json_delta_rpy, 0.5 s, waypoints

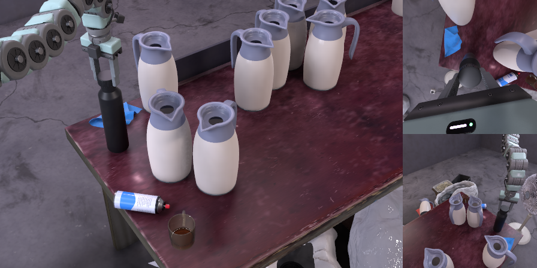R 557 436 285, 0 0 -100, 50 -87 0, 57. Base. Camera 84 -887 1291, 39 63 -67, 85 -53 -2

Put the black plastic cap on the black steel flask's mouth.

{"arm": {"position": {"x": -0.1, "y": 0.2, "z": -6.3}, "grip": 0.43}, "base": {"forward": -0.1, "left": 0.0, "turn_left": 0.0}}
